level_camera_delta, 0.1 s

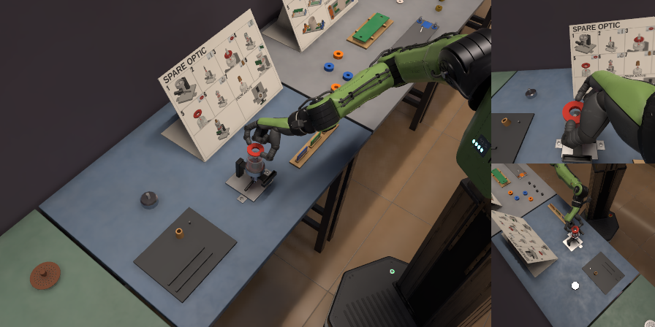R 23 991 799, -48 79 -39, -63 0 78, 26, tips 16 19 106, 17 75 107, 6 44 65, -10 42 57. Base. Camera 1157, 0 79 61, 100 0 0

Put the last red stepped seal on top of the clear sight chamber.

R500504500501499500485t500503499i500496499m500500500r500499501 B500500500
